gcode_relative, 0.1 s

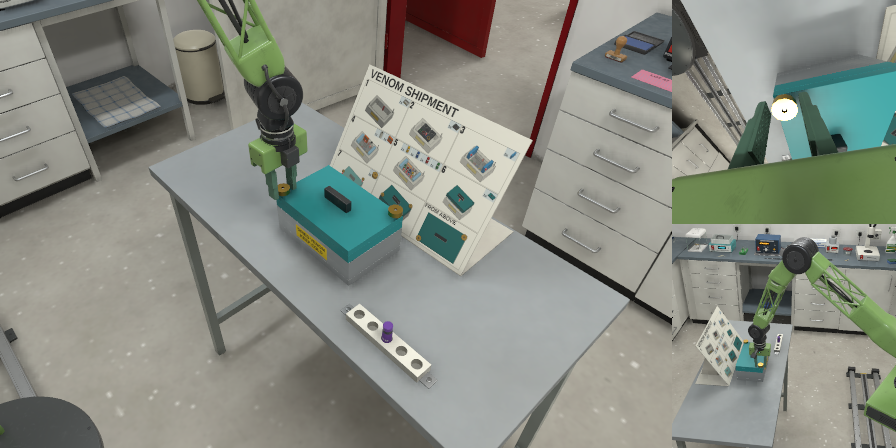R 799 196 108, 0 0 -100, 83 55 0, 37. Base. Camera 765 -669 818, 12 72 -68, 98 -17 -1

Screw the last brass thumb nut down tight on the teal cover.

G91 G1 X-0.1 Y0.0 Z0.0 A-0.1 B-0.2 C8.4 S37.3
